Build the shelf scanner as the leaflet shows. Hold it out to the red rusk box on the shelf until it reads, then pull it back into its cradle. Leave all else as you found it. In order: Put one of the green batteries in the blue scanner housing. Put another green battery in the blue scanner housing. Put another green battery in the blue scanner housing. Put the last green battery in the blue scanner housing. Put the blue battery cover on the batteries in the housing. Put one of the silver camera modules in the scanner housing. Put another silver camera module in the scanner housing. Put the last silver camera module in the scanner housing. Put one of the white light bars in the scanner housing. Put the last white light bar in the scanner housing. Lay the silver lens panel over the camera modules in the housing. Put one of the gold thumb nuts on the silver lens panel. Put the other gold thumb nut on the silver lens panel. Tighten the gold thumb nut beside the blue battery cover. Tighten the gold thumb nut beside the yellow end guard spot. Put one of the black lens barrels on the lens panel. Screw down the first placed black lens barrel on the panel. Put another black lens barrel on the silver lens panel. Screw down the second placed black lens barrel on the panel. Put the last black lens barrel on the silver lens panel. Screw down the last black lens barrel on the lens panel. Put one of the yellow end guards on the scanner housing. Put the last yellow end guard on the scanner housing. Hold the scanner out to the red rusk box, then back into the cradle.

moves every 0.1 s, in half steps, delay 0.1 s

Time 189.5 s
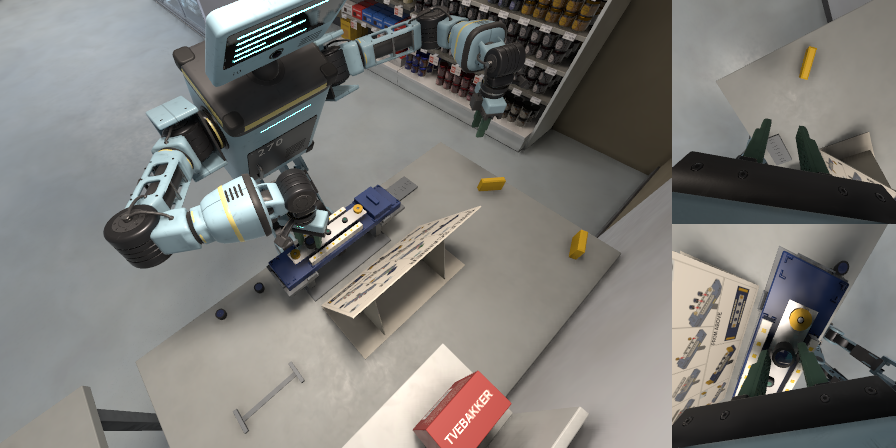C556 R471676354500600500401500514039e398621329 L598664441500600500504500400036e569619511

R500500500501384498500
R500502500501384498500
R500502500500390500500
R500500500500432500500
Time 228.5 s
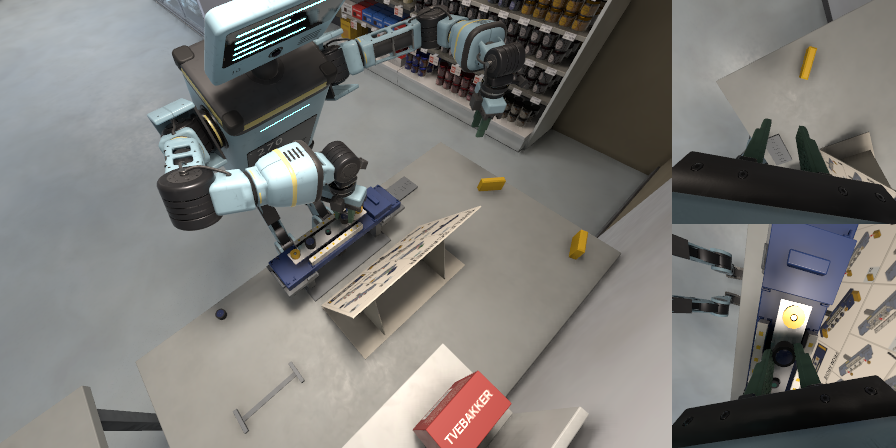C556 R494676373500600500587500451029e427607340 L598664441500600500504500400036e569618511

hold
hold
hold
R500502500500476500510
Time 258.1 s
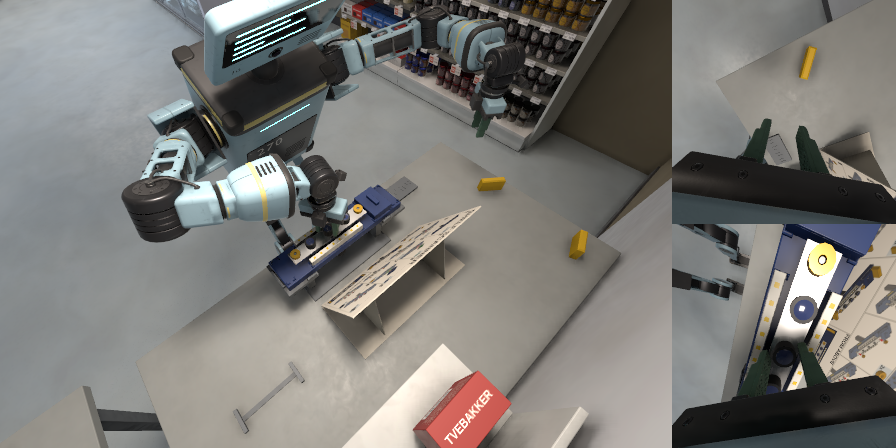C556 R482677364500600500598500479039e413607335 L598664441500600500504500400036e569618511

R500500500501384498500e497514495
R500500500501382498500
R500500500500382500500
R500500500500382500500
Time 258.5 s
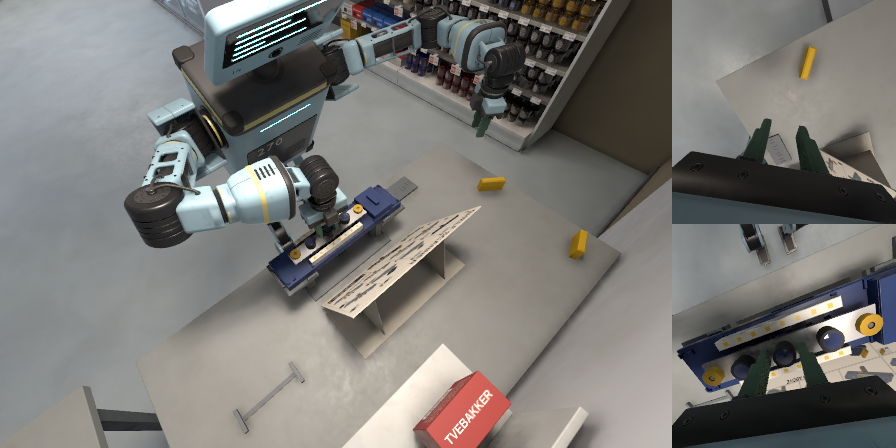C556 R482676364500600500578500562039e412610333 L598664441500600500504500400036e569618511

R501500498498382499500e497516495
R500500500501382498500
R500500500500384500500e500510497
R500500500500384500500
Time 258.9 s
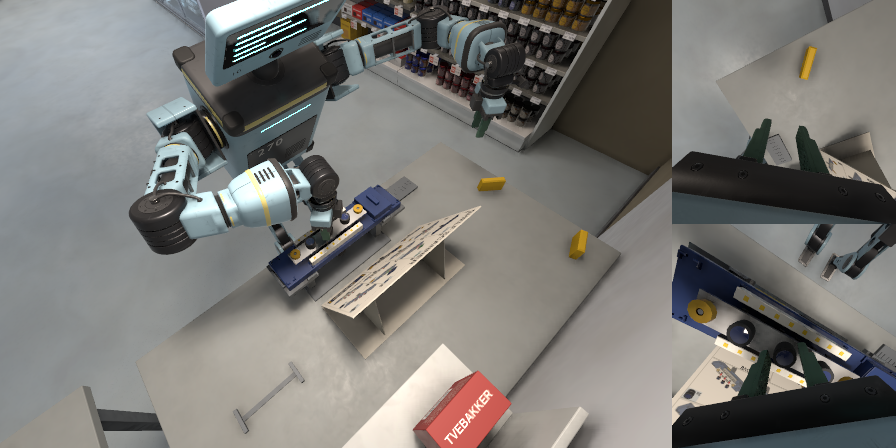C556 R482677364500600500512500599039e412615332 L598665441500600500504500400036e569619511

R500502500500382500500
R500502500501382498500e500514497
R500500500501384498500
R500498500500384500500
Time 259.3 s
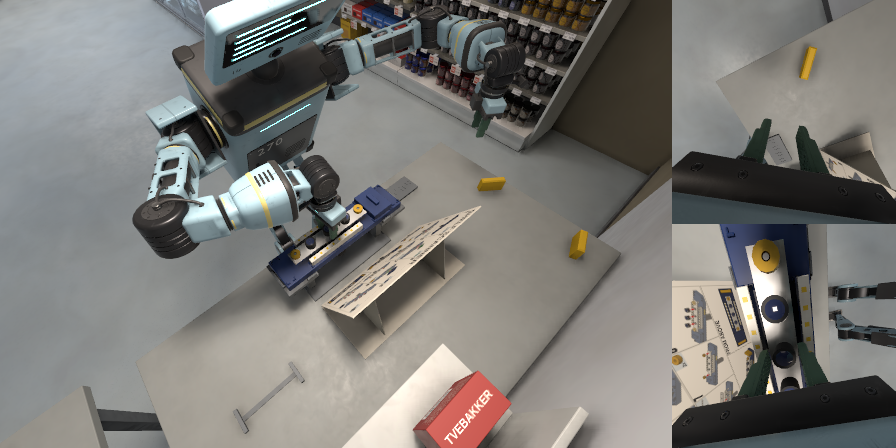C556 R482677364500600500424500565039e412617332 L598665441500600500504500400036e569619511

R500498500500382500500e503508500
R500502500500382500500
R500502500501384498500
R500502500501384498500e497510497
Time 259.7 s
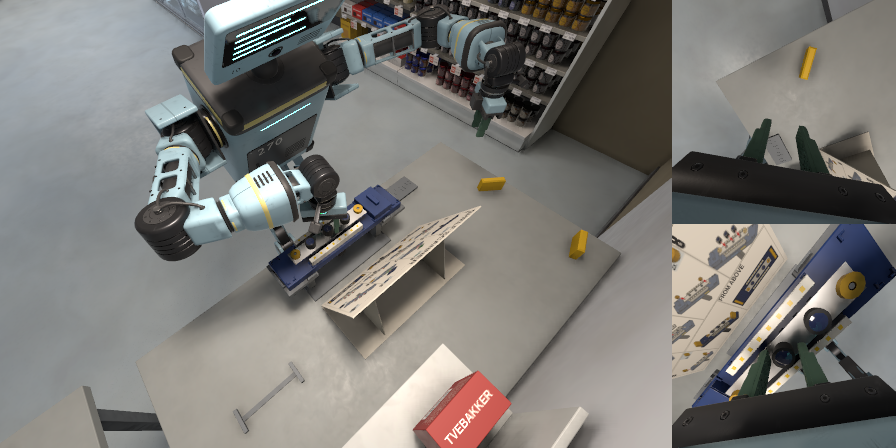C556 R482676363500600500402500483039e413619331 L598664441500600500504500400036e569618511

R500498500500382500500
R500498500498390499500
R500500500500432500500
R500502500500476500500
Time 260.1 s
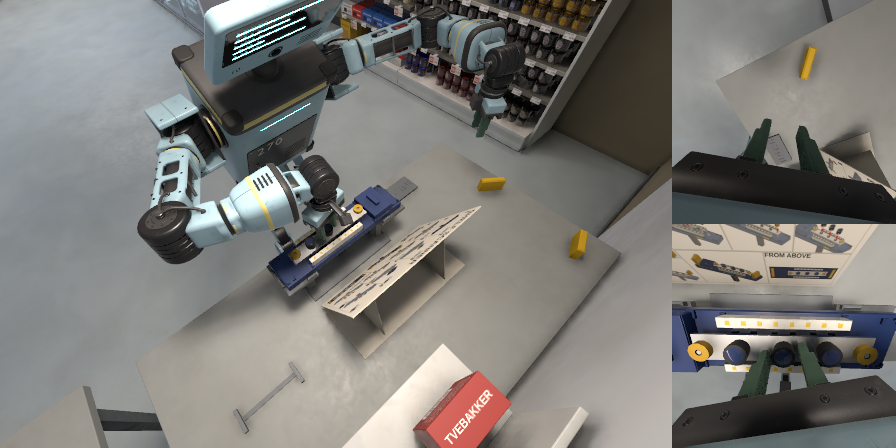C556 R482676364500600500449500414039e412622331 L598664441500600500504500400036e569618511

hold
hold
R500500500500500500462
hold
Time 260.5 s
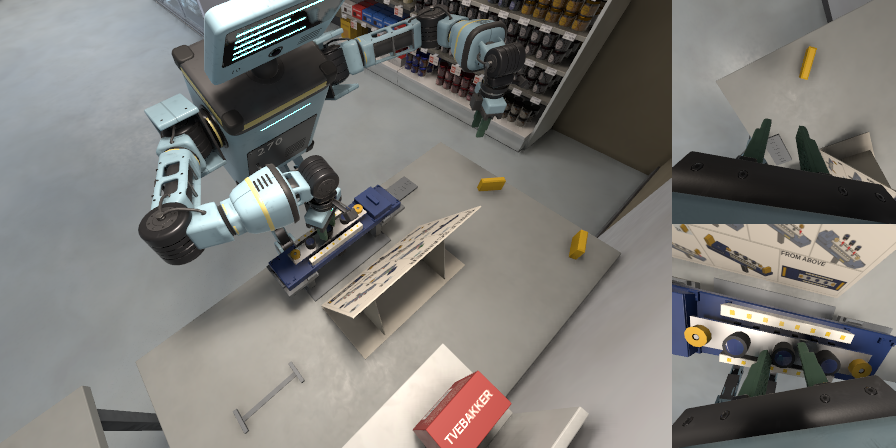C556 R482677363500600500459500409039e413623331 L598664441500600500504500400036e569618511

hold
hold
R498500499500508500500
R498500499500548500500
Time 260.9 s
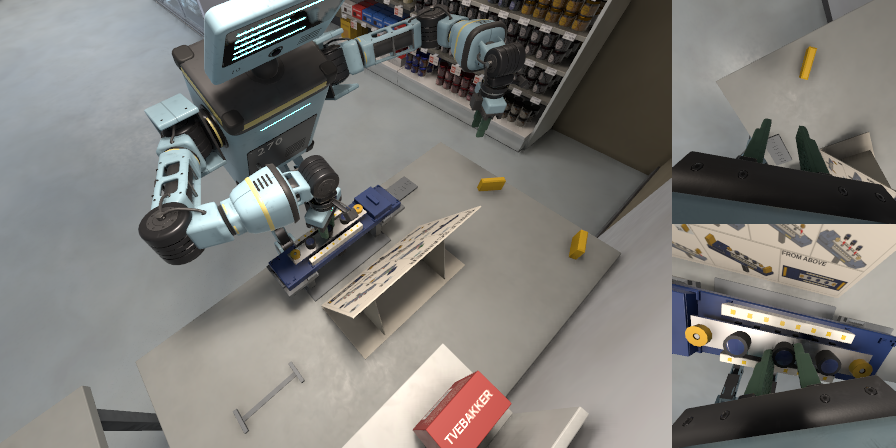C556 R482677364500600500459500409029e413623331 L598664441500600500504500400036e569618511

R498502499499590502500e503488503
R498502499499610502500
R498502499502614501500
R498502499500612503500e503488503
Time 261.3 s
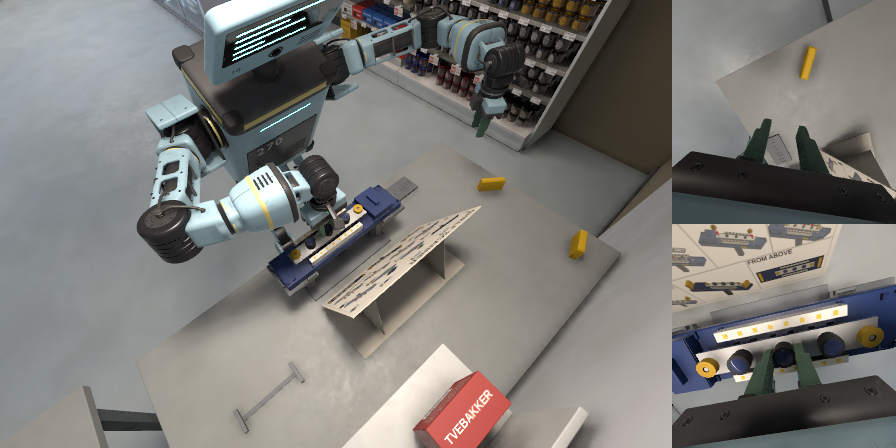C556 R482677364501600500417500444029e412621331 L598664441500600500504500400036e569618511

R498502499500612503500
R498502499499614502500
R498502499500614503500e500484503
R498502499502612501500
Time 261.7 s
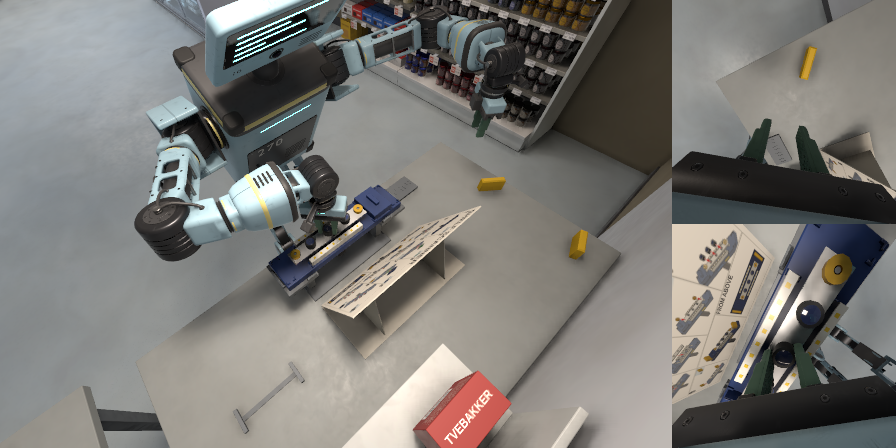C556 R482677364501600500403501525029e412619331 L598664441500600500504500400036e569619511

R498502499500612503500
R498502499500612503500
R498502499502612501500e502488501
R498502499502612501500
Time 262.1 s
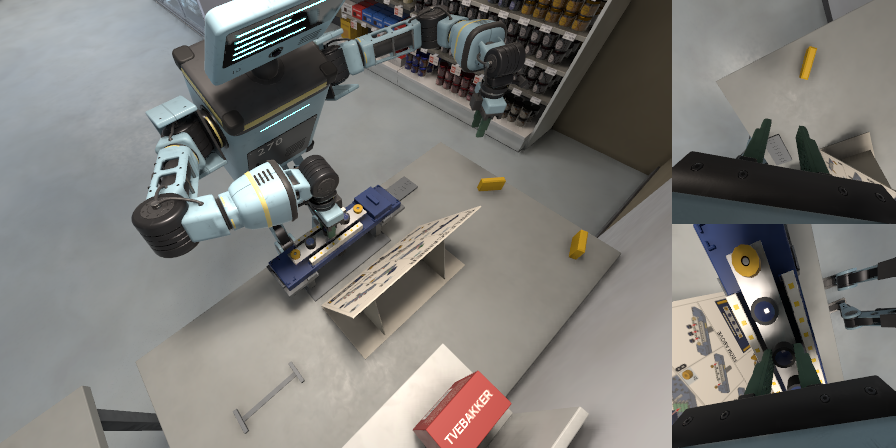C556 R482677364500600500446501584029e412616332 L598664441500600500504500400036e569618511

R498502499502614501500e503484505
R498502499502614501500
R498502499502612501500
R498502499502612501500e502488504
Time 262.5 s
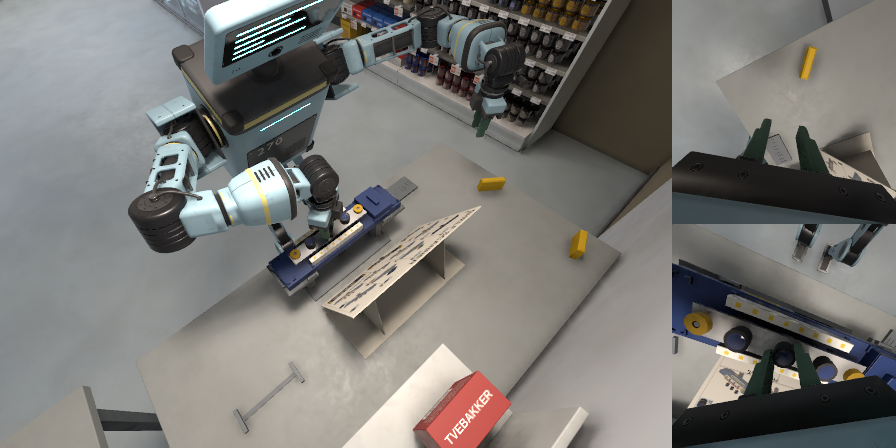C556 R482677364500600499537501593029e413613333 L598664441500600500504500400036e569618511

R498502499502612501500
R498502499502612501500e501482506
R498502499502612501500
R498502499500612500500
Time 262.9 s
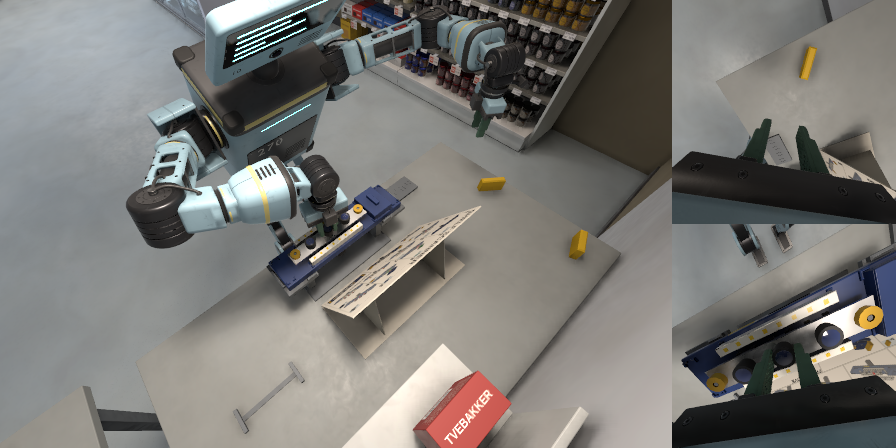C556 R482677364500600499590500544029e413610334 L598664441500600500504500400036e569619511

R498502499500614500500
R498502499500614500500e502482507
R498502499500604500500
R498502499500566500500
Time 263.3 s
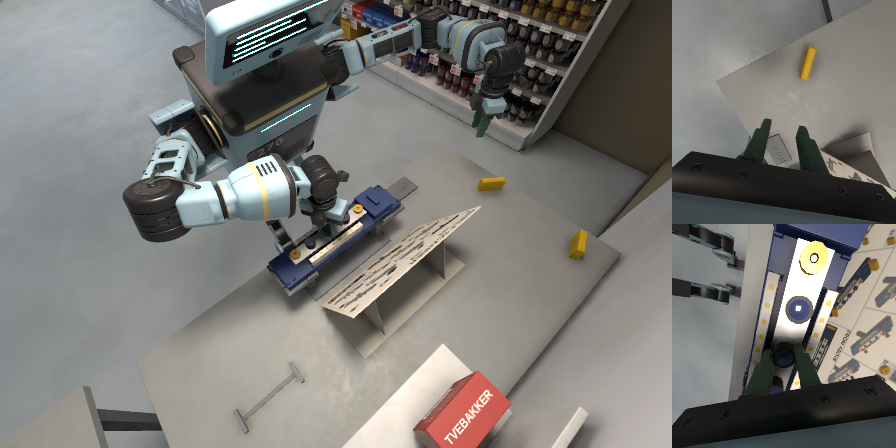C556 R482677364500600500588500452029e413606335 L598664441500600500504500400036e569619511

hold
hold
hold
R498500499500476500510
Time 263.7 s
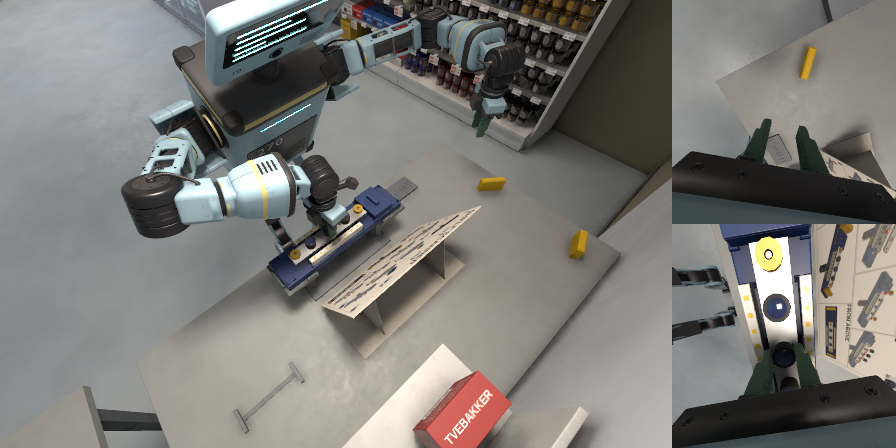C556 R482677364500600500570500429029e413605335 L598664441500600500504500400036e569619511

R498500499500446500500
R500498500501416498500e498510496
R502498501501394498500
R500500500500384500500
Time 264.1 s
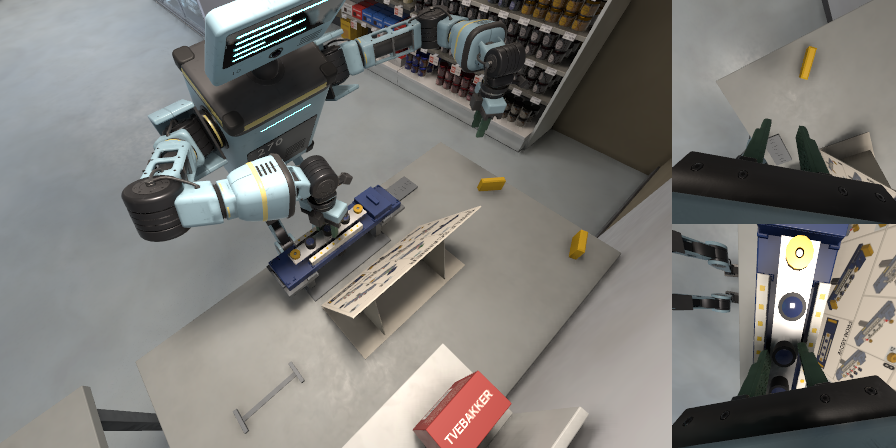C556 R482677363500600500587500450039e413606335 L598664441500600500504500400036e569618511

R500502500500382500500
R501500498500382500500e501516496
R500500500498384499500
R502498501500384497500
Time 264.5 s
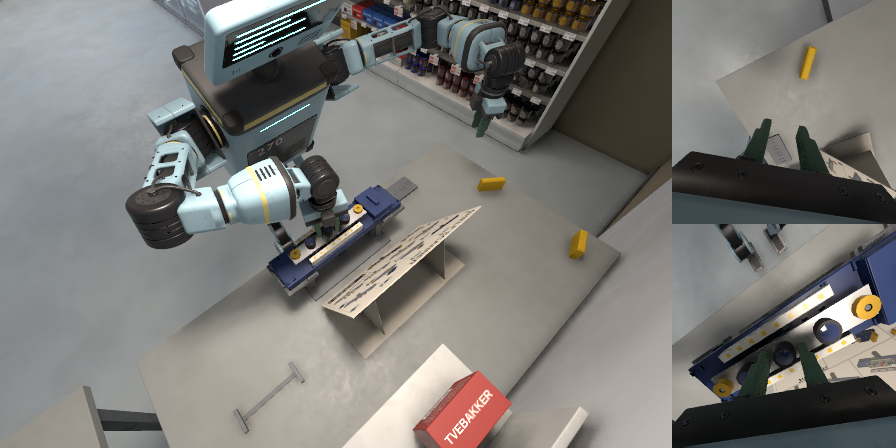C556 R482677363499600500590500544039e413611333 L598664441500600500504500400036e569618511

R500500500501382498500e500512497
R500500500500382500500
R500500500500384500500
R500500500500382500500
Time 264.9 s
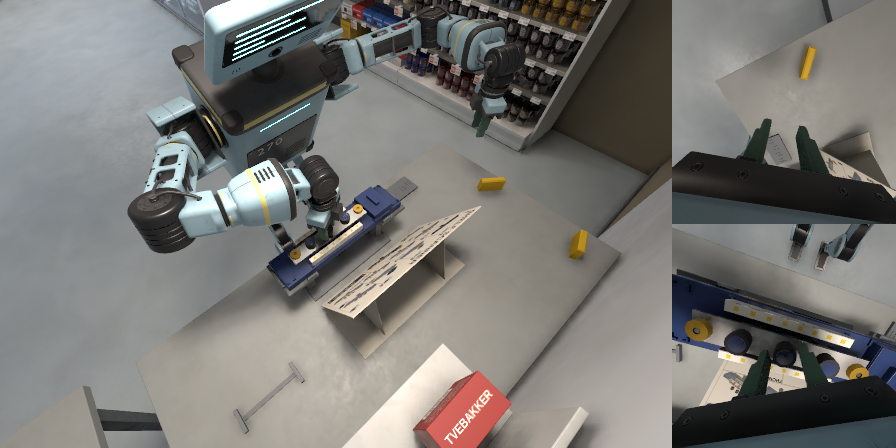C556 R482676364500600500524500597039e412613333 L598664441500600500504500400036e569618511

R500500500500382500500e500510497
R500500500500384500500
R500500500501384498500
R500500500501382498500e495512496
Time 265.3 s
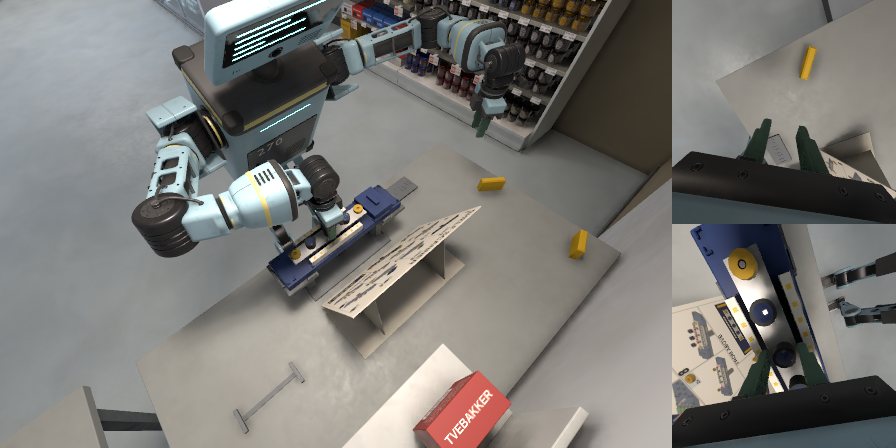C556 R482677364500600500440500580039e413617332 L598664441500600500504500400036e569618511

R500500500500382500500
R500500500500382500500
R500500500500382500500e501512498
R500500500501384498500
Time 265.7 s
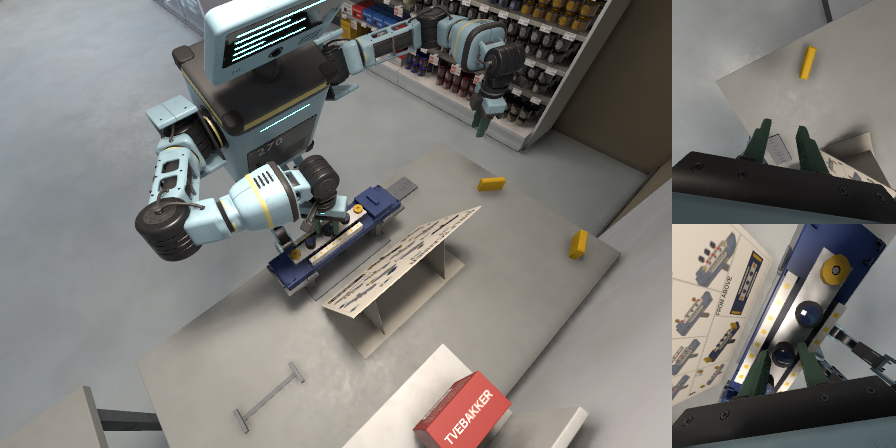C556 R482676364500600500401500515039e413620331 L598664441500600500504500400036e569618511

R500500500500384500500e497506497
R500500500498382499500
R500498500498390499500
R500500500500432500500
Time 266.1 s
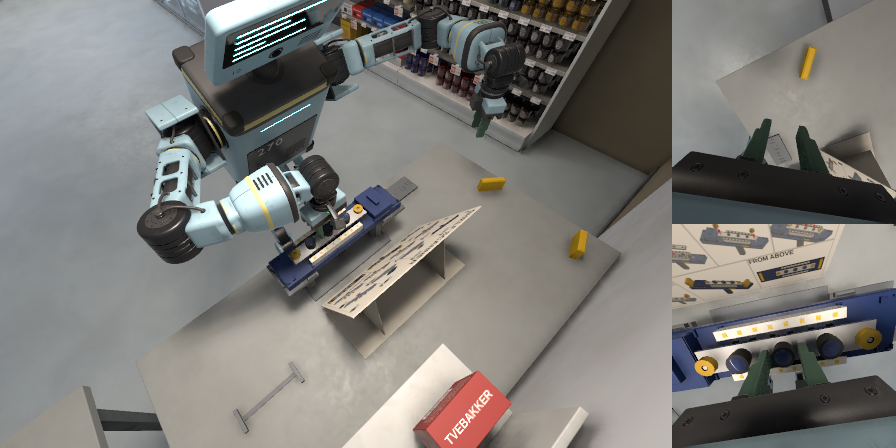C556 R482676364500600500433500426039e413622331 L598664441500600500504500400036e569619511

hold
R500500500500496500500
hold
hold
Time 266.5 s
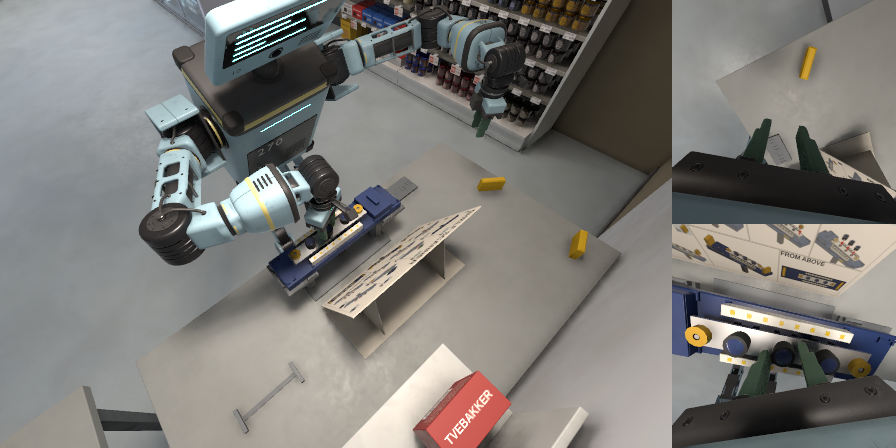C556 R482676363500600500459500409039e413623331 L598664441500600500504500400036e569618511

R500500500500502500462
hold
hold
hold
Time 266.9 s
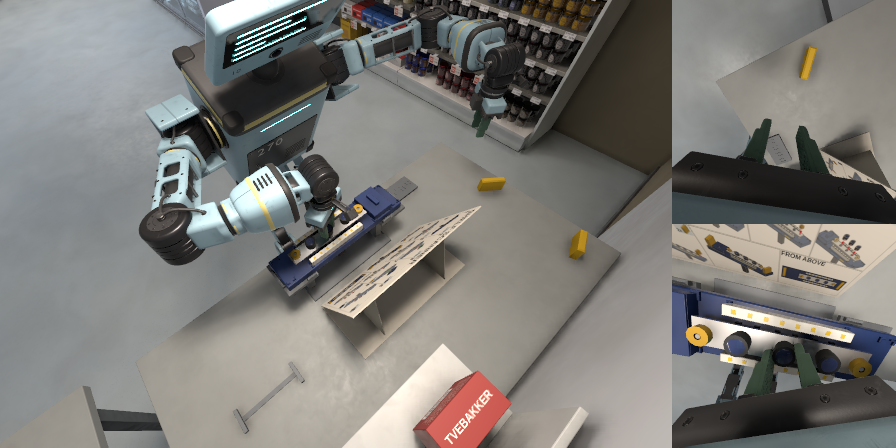C556 R482676364500600500458500409029e413623331 L598664441500600500504500400036e569618511

R498500499500508500500
R498502499500546500500e497492500
R498504499500588503500
R498504499500610503500
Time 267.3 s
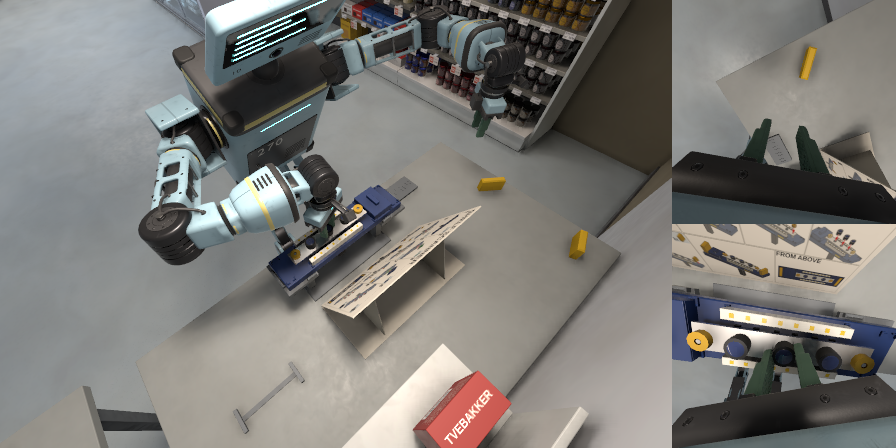C556 R482676364500600500446500416029e412622331 L598664441500600500504500400036e569618511

R498504499500614500500e499490502
R498504499500614500500
R498504499500614503500
R498504499502614501500e499488502
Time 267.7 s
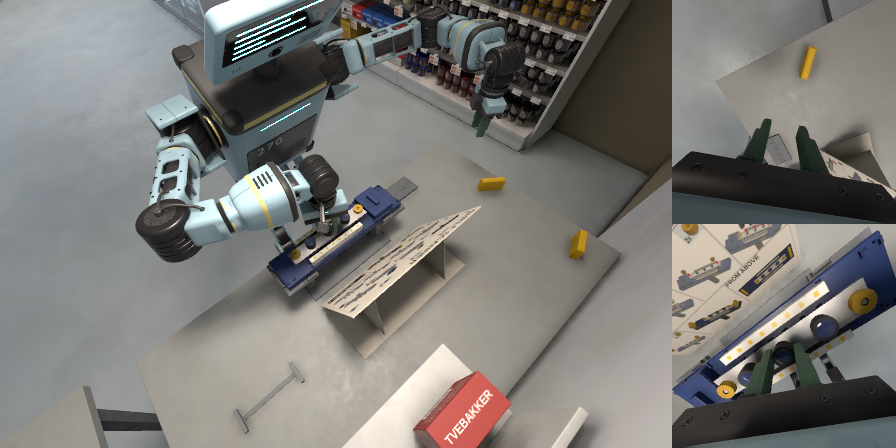C556 R482676364500600500401500483029e412620331 L598664441500600500504500400036e569618511

R498504499502614501500
R498504499500614503500
R498504499500614503500
R498504499502614501500e503486503
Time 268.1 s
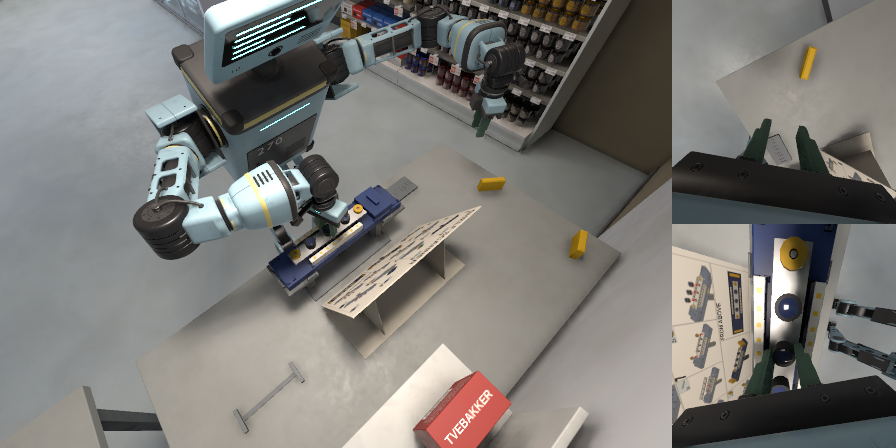C556 R482676364501600500422501562029e412618332 L598664441500600500504500400036e569618511

R498506499502614501500
R498506499502614501500
R498506499502614501500e502486504
R498506499502614501500
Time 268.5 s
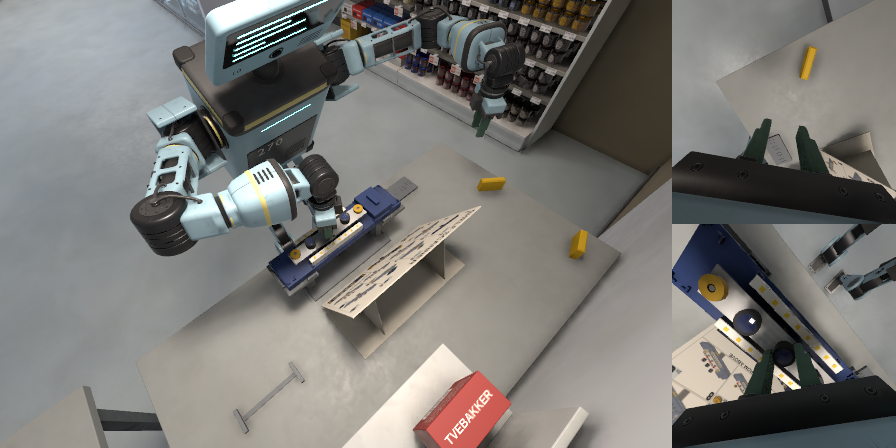C556 R482676364501600499495501600029e412615332 L598664442500600500504500400036e569619511

R498506499502614501500
R498506499502614501500
R498506499502614501500e497484503
R498506499502616501500
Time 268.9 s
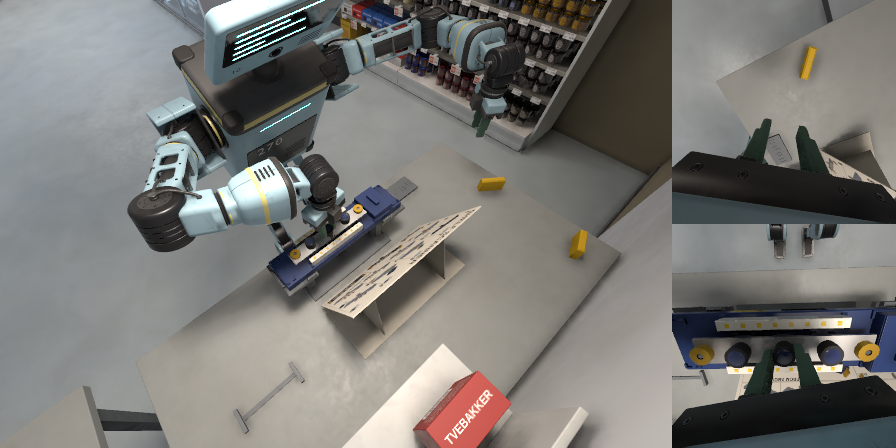C556 R482676364500600499571500571029e413612333 L598664442500600500504500400036e569618511

R498506499502618501500
R498506499502618501500e501482506
R498504499500616500500
R498504499499618502500
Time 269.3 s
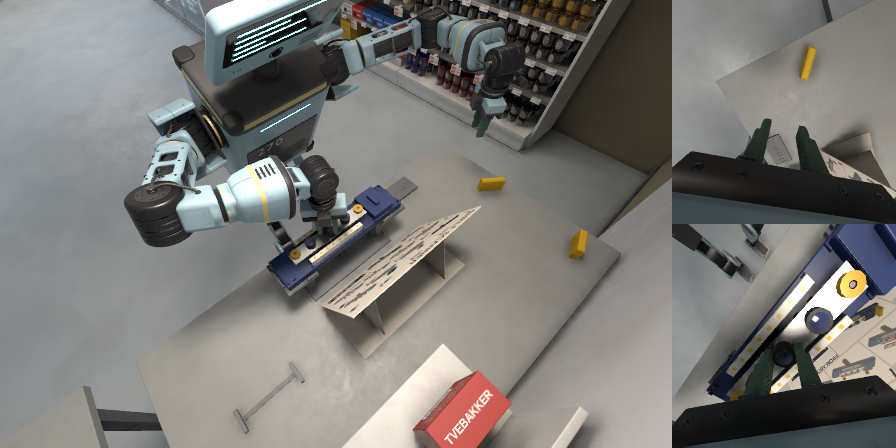C556 R482677364500600500600500495029e412609334 L598664441500600500504500400036e569618511

R498504499500610503500
R500502500502570501500
R500502500500528500500
R500502500500508500500
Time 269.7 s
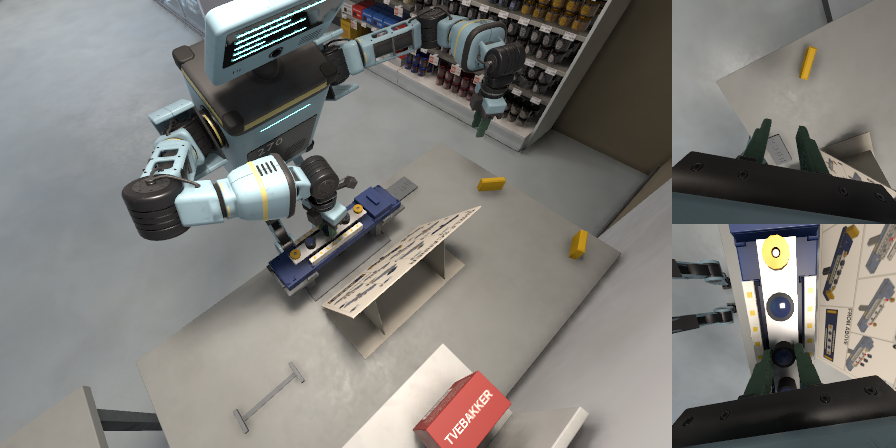C556 R482677364500600500573500432029e413606335 L598664441500600500504500400036e569618511

hold
R500502500500502500513
hold
hold
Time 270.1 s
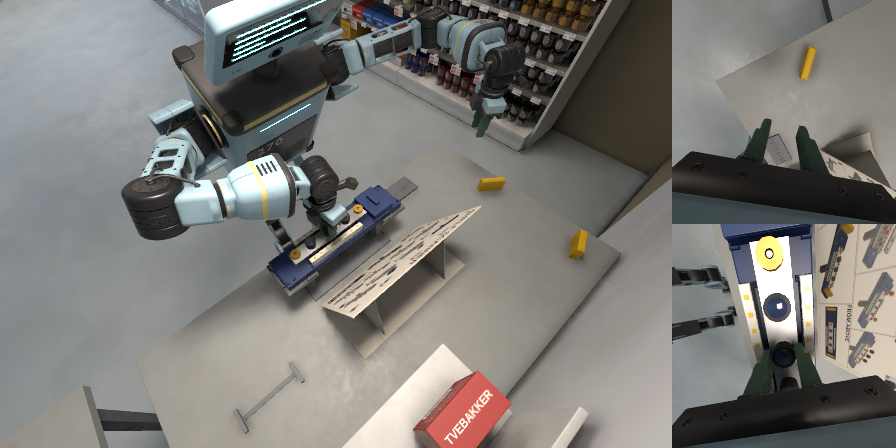C556 R482677364500600500571500429037e413606335 L598664441500600500504500400036e569618511

hold
R500496500 L504502498
R500474500 L525510492
R494452495500496500500 L548524483
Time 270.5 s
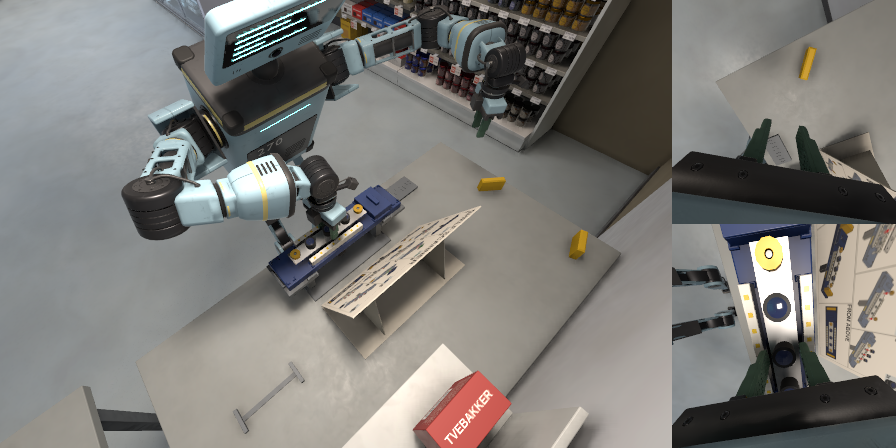C556 R482676364500600500571500429042e413606335 L599665441500600500504500400036e569618511

R464448475500470500500 L564556476
R430458453500442500500e413498485 L571584473
R411476442500428500500e396510484 L571600473
R406488441500424500500e391522487 L564602476
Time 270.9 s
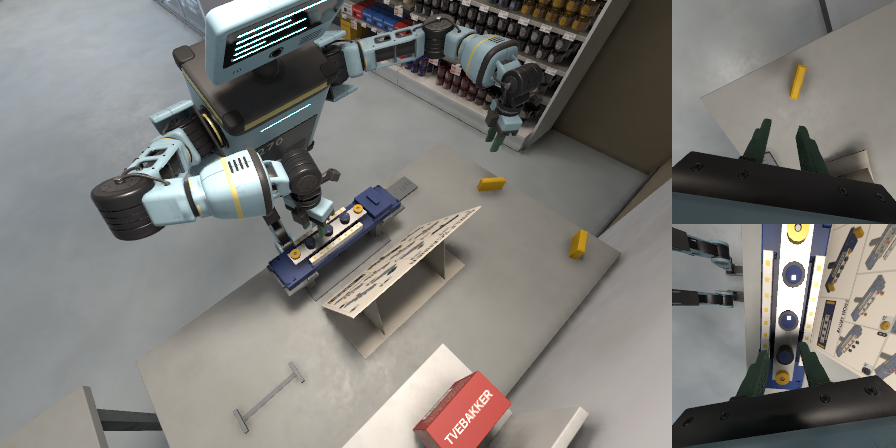C556 R472666357500600500588500452042e402603334 L614678436499600501504501400036e571621502

R406494441500422500500e391532493 L555600481
R406494441500422500500e397532503 L541590485
R406496441499422502500e399532509 L523568491498502499500
R406496441499424502500e403532516 L510544498
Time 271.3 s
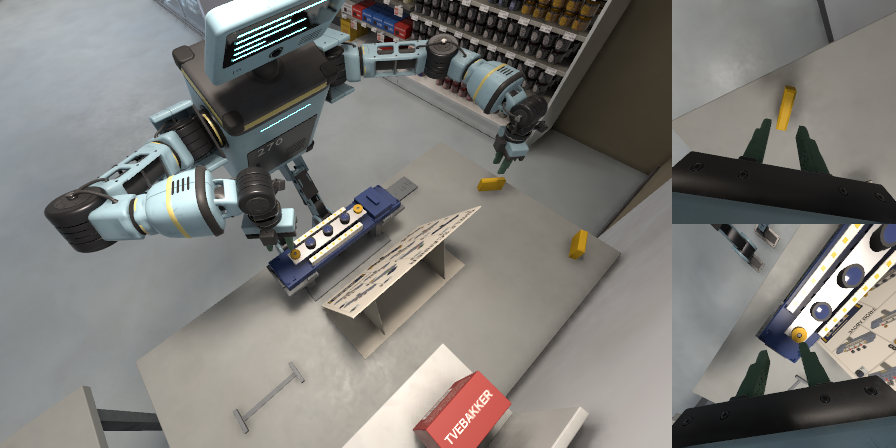C556 R452665344501600500600499508042e378609332 L624699432500600501504501400036e572629488

R413496446500428500500 L503522500
R425498453500436500500
R443500463499452502500
R462500474499468502500
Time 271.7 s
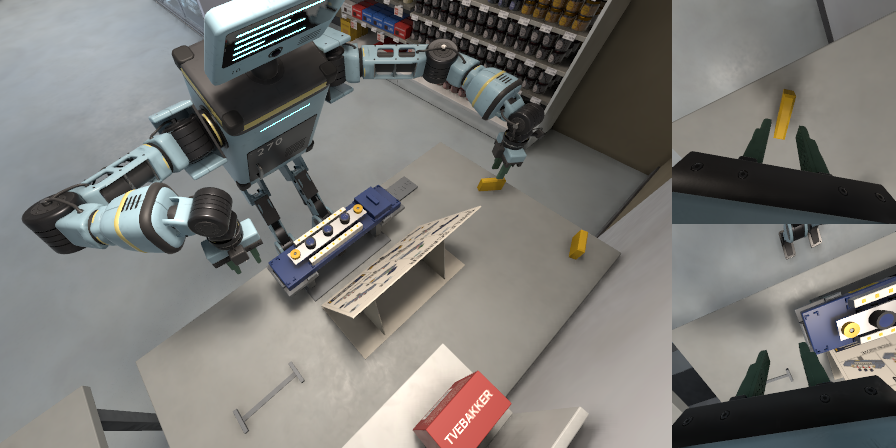C556 R434664333501600500583499555042e359617336 L625703432500600500503500400036e572632486

R482500487499484502500
hold
hold
R502500501500500500500
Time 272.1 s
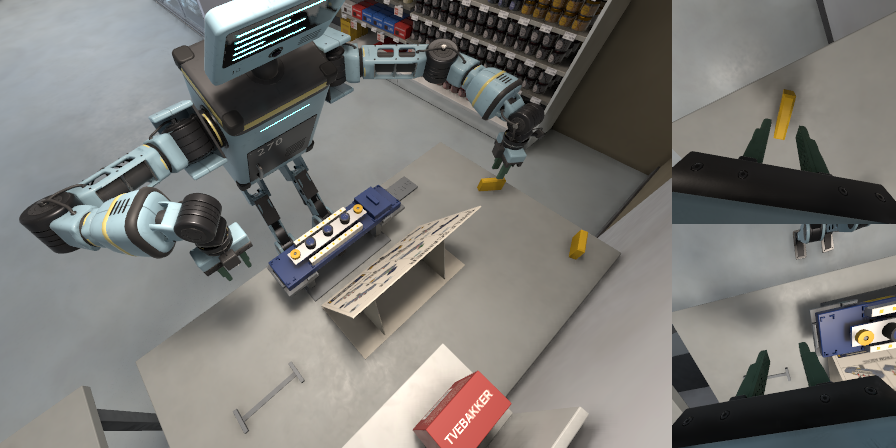C556 R430664330500600500577500564042e354619338 L625703432500600500503500400036e572632486

L500504500
R500500500 L500520500
L500538500
L500548500500498500500
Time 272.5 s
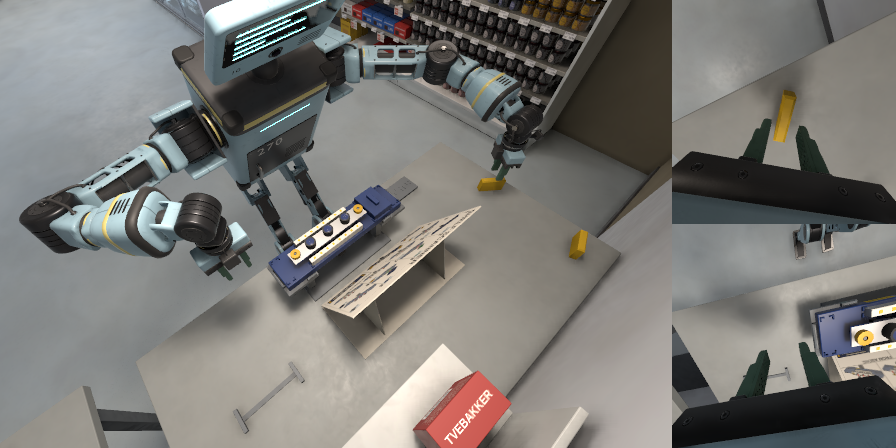C556 R430664331500600500577500564042e354619338 L625706432500600500503500400036e572633486

L500548500
L498538499
L498528499
L500514500
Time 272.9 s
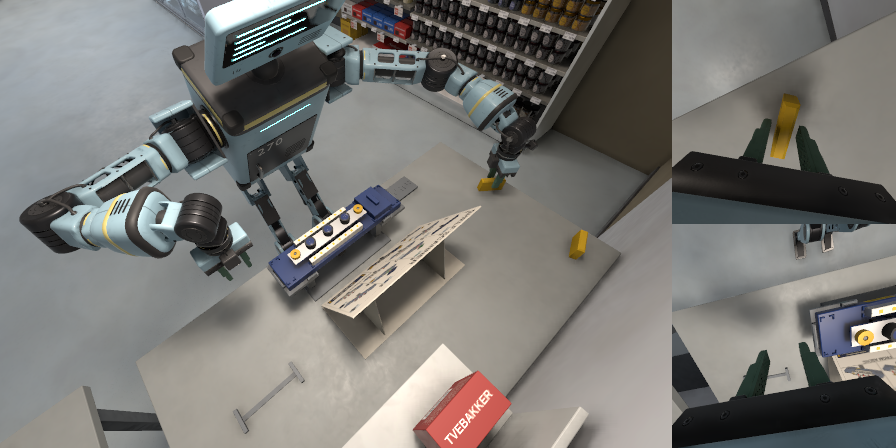C556 R430664330500600500577500564042e354619338 L625715432500600500504500400036e572638484

hold
hold
L500500500500500500464
hold
hold
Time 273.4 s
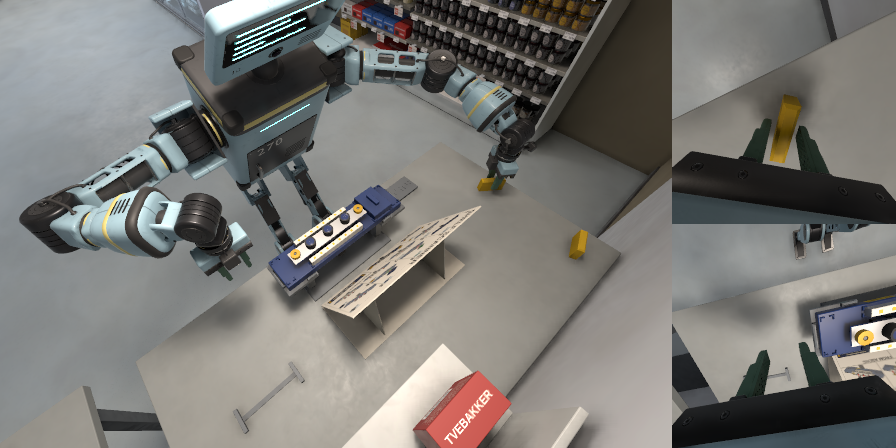C556 R430664330500600500577500564042e354619338 L625716432500600500504500400033e572639484

hold
L500496500
L500480500
L496460499500502500500
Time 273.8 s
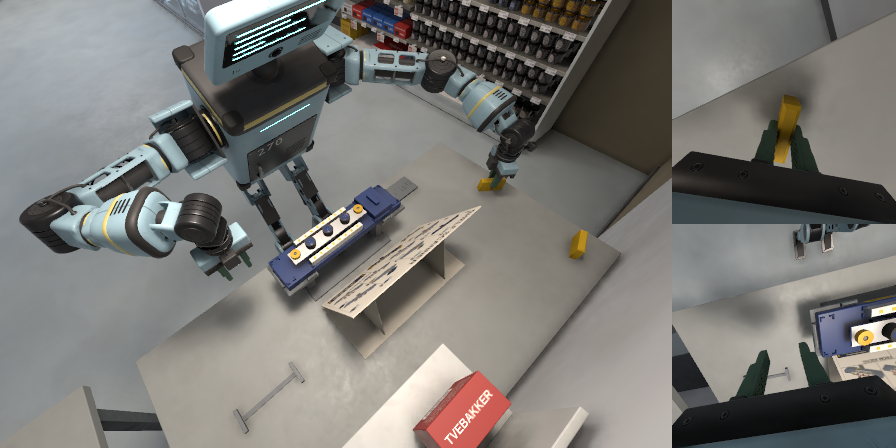C556 R430664330500600500577500564042e354619338 L625716432500600500504500400019e572639484

L469440490500508500500
L439430480500516500500
L415434474500522500500e501456540
L403448469502526501500e500464526
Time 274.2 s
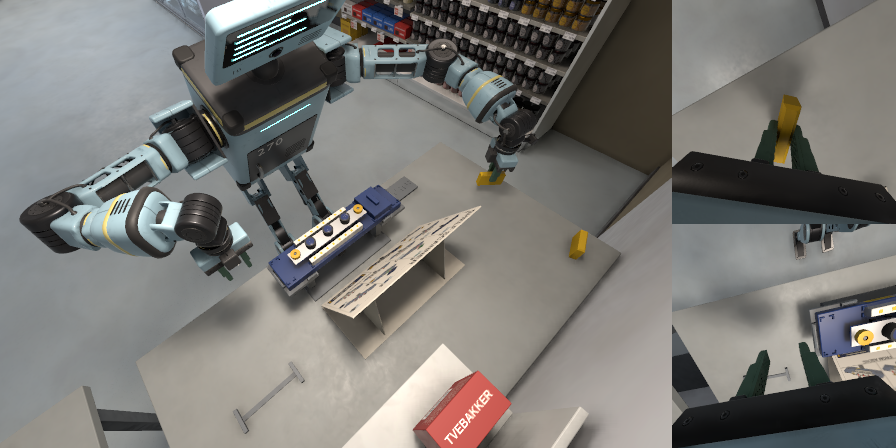C556 R430664330500600500577500564042e354619338 L618704430501600500498500400019e572632490

L399456468500528503500e499472517
L396456468500528503500
L397454467502528501500
L398456467502528501500
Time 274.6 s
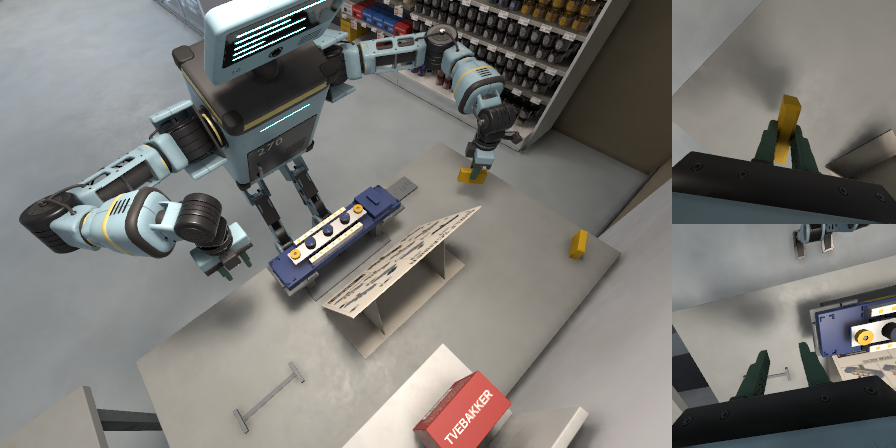C556 R430664330500600500577500564042e354619338 L597693423500600500478500402019e572625495

L398456467499528502500
L398456467499528502500
L396458466502528501500e498474467
L396460466502528501500e494470461
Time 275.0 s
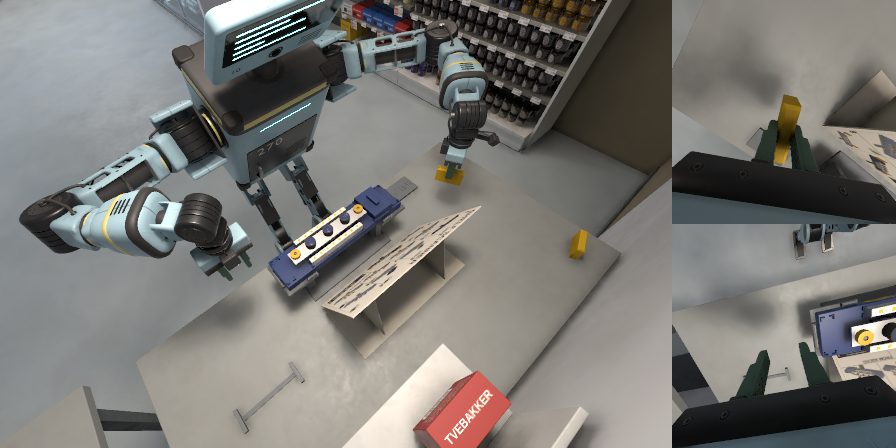C556 R430664330500600500577500564042e354619338 L574684416500600500458500409019e572621493

L395464467502528501500e493474455
L395468467502528501500e491478448
L392474465499528502500e487478440
L393482466499528502500e484478438
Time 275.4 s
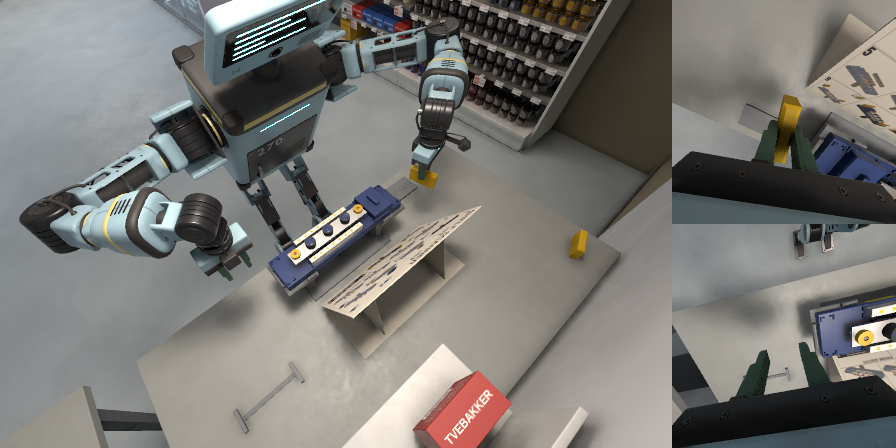C556 R430664330500600500577500564042e354619338 L552675409500600501440501420019e570615483

L402492468500526500500
L416502472500520500500
L440508481499514502500
L465512489499510502500
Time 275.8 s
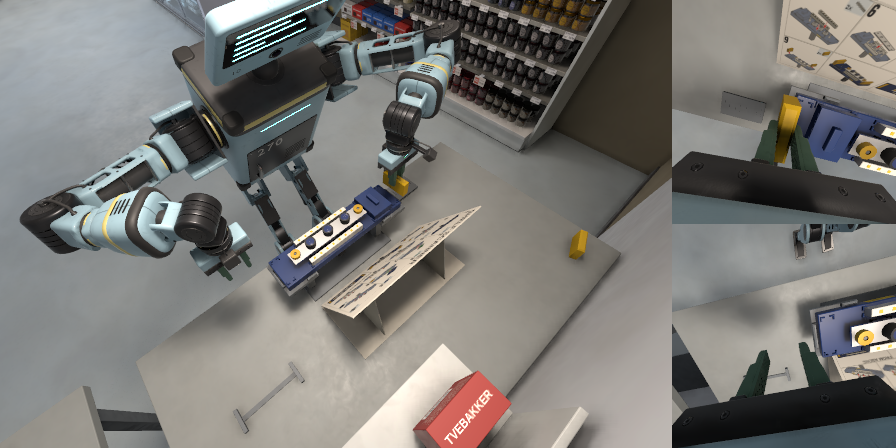C556 R430664330500600500577500564042e354619338 L530673402501600500426501433019e566612469

L485510496
hold
hold
hold
L501504498
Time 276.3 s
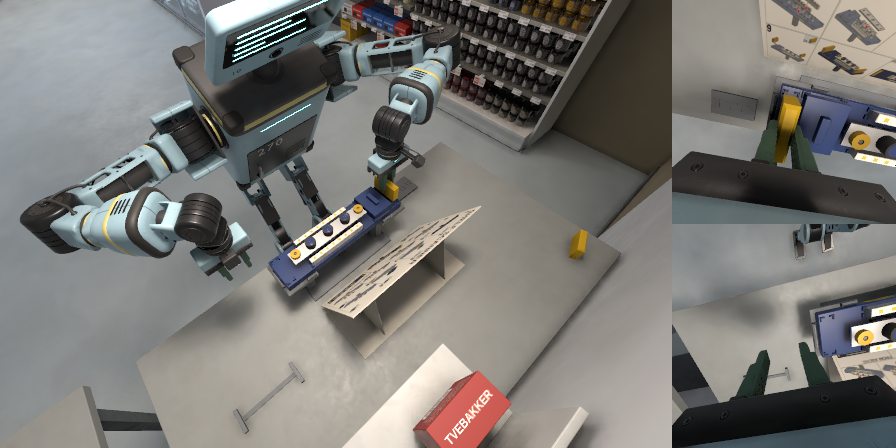C556 R430664330500600500577500564042e354619338 L526675400500600500423500436019e566613466

L501510496
L501514496
L501514498
L500512500
